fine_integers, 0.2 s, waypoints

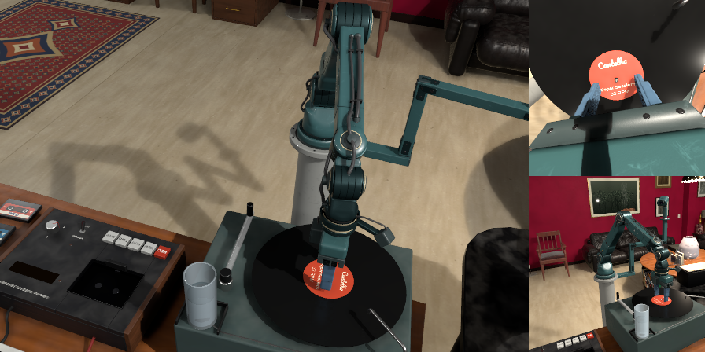R 502 129 195, 0 0 -100, 100 8 0, 60. Camera 1144 178 925, -75 -22 -63, -32 95 5
50232,12915,19484,21296,23074,-7,6001

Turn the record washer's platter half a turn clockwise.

50232,12915,18284,21349,22997,59,6001
